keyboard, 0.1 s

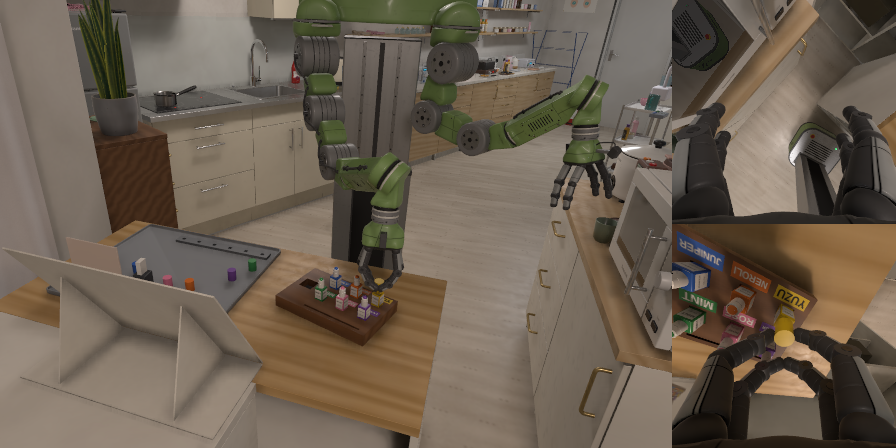R 119 572 881, -2 98 -17, 99 0 -12, 17, tips 18 -16 147, 18 17 147, -18 5 144, -18 -6 144. L 638 419 1071, 14 98 -15, -91 6 -41, 126, tips 18 74 147, 18 -74 147, -18 -74 147, -18 74 147. Base. Camera 672, 2 43 90, 100 -4 0

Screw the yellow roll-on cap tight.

R> a3 w2 e12 x14
